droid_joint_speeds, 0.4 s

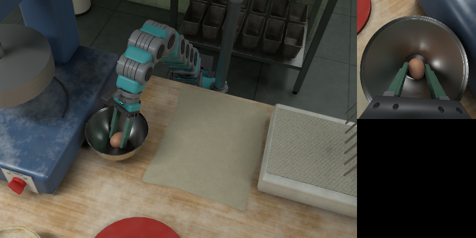R joints -12 13 6 0 -17 38 -155, 693 -53 908, 44 -10 -89, -51 -85 -15, 44. Torso joints 201. Camera 1330 274 1878, -62 -14 -77, -28 96 5

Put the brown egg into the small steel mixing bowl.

[0.00, 0.00, 0.00, 0.00, 0.00, 0.00, 0.00, 0.27, 0.000]
